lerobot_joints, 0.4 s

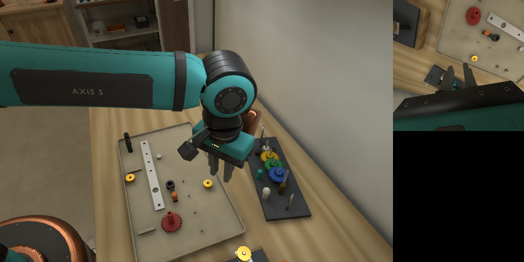R joints 3 11 89 0 80 -48, 768 -41 942, 0 0 -100, -70 71 0, 23. Camera 673 -363 1381, 10 72 -69, 98 -18 -4
{"j1.pos": 3.3, "j2.pos": 10.9, "j3.pos": 88.7, "j4.pos": -0.2, "j5.pos": 80.2, "j6.pos": -48.0, "grip.pos": 21}

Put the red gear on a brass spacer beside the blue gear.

{"j1.pos": 5.8, "j2.pos": 1.5, "j3.pos": 103.4, "j4.pos": -0.3, "j5.pos": 75.0, "j6.pos": -50.5, "grip.pos": 21}
